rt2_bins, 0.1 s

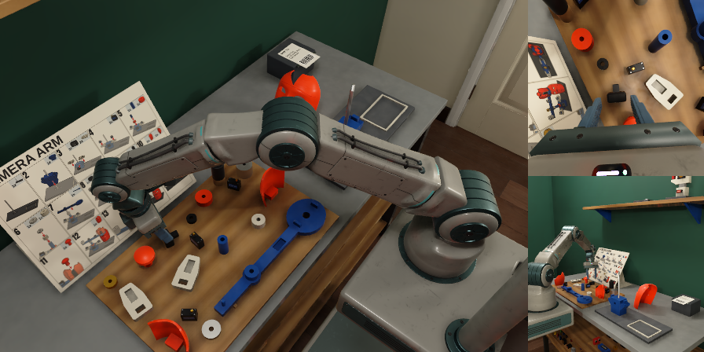R 577 336 71, -9 -24 -97, -94 33 1, 52. Base. Camera 50 613 946, 39 -49 -78, -78 -63 0

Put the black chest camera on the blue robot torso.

0 128 128 121 128 128 128 135 128 128 128
